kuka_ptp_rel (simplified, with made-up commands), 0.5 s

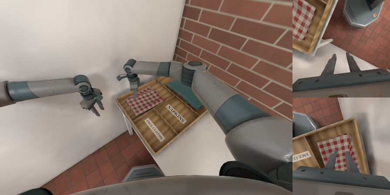R joints 77 8 -93 70 78 -81 -29, 673 20 896, 2 0 -100, 100 6 2, 34. L joints 82 48 -105 110 78 -73 -49, 547 264 900, 0 0 -100, -91 40 0, 42. Torso joints 801. Base. Head -7 51. Camera 133 -7 1520, 63 -7 -78, -11 -99 0

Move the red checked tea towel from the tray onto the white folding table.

R: PTP_REL {A1 -1.12, A2 -2.53, A3 1.31, A4 -2.90, A5 -1.89, A6 -0.86, A7 18.46}
R: GRIP(34.9)
L: PTP_REL {A1 1.27, A2 0.25, A3 -1.58, A4 0.34, A5 0.55, A6 0.85, A7 -13.03}
L: GRIP(35.9)
